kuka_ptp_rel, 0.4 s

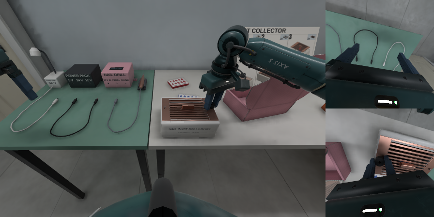R joints 88 40 -75 99 -90 103 -147, 468 -173 94, 1 1 -100, -44 90 0, 26. L joints -24 115 31 95 113 -93 17, 415 433 175, 0 0 -100, 0 100 0, 110. Torso joints 242. Base. Head 0 42. Camera 113 0 397, 74 0 -67, 0 -100 0

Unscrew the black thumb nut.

R: PTP_REL {A1 -0.26, A2 0.04, A3 -0.17, A4 0.03, A5 -0.20, A6 -0.29, A7 -0.11}
R: GRIP(41.3)
L: PTP_REL {A1 -0.10, A2 0.00, A3 -0.03, A4 0.01, A5 -0.03, A6 0.11, A7 0.00}
